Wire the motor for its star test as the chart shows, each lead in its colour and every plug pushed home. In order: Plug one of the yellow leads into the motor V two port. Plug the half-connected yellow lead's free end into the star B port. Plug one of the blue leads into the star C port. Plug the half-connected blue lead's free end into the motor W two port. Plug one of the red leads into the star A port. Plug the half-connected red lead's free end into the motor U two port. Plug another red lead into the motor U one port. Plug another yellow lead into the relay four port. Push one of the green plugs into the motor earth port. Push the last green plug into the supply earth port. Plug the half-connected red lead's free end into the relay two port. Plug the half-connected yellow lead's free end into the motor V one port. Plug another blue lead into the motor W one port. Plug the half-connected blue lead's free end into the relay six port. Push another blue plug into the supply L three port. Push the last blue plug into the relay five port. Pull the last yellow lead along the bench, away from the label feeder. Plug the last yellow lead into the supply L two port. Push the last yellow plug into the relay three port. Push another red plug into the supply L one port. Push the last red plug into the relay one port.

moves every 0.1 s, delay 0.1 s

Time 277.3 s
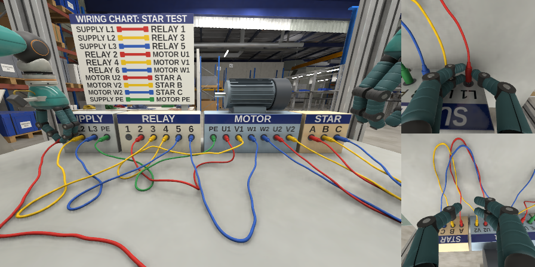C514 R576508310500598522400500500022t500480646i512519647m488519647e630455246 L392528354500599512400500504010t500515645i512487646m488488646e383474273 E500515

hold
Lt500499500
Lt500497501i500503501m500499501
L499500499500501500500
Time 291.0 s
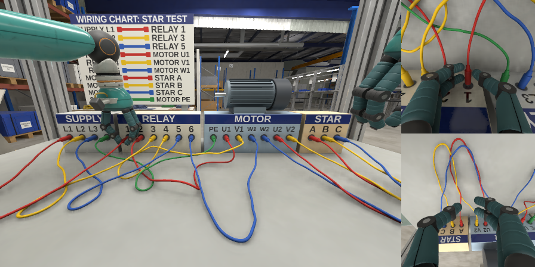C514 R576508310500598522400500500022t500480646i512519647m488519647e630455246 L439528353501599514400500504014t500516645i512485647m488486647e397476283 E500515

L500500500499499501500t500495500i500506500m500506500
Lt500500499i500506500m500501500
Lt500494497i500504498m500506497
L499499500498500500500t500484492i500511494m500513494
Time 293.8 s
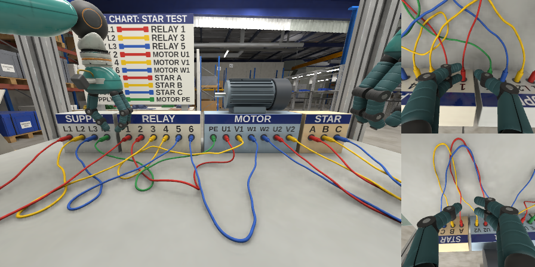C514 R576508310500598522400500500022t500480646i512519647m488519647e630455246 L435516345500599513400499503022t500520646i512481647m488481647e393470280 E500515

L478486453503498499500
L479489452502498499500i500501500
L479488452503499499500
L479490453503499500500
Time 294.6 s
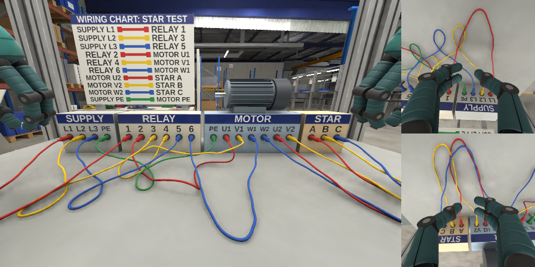C514 R576508310500598522400500500022t500480646i512519647m488519647e630455246 L420508310499597523400500499022t500520646i512481647m488481647e366459248 E500515

hold
hold
hold
hold
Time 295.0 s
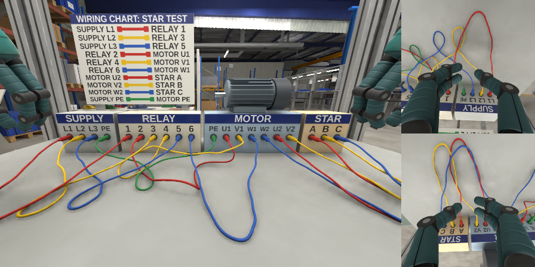C514 R576508310500598522400500500022t500480646i512519647m488519647e630455246 L420508310500598522400500499022t500520646i512481647m488481647e366458247 E500515

hold
hold
hold
hold
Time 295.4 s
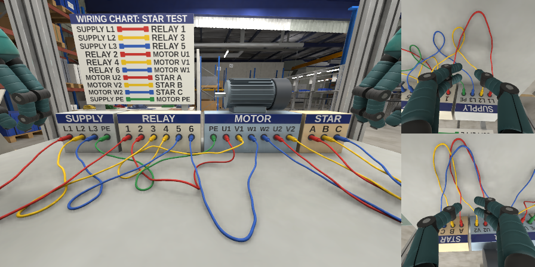C514 R576508310500598522400500500022t500480646i512519647m488519647e630455246 L420508310500598522400500499022t500520646i512481647m488481647e366458247 E500515

hold
hold
hold
hold
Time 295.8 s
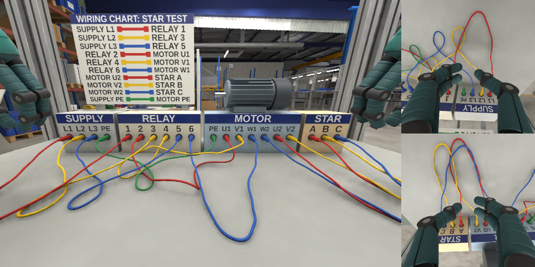C514 R576508310500598522400500500022t500480646i512519647m488519647e630455246 L420508310500598522400500499022t500520646i512481647m488481647e366458247 E500515

done
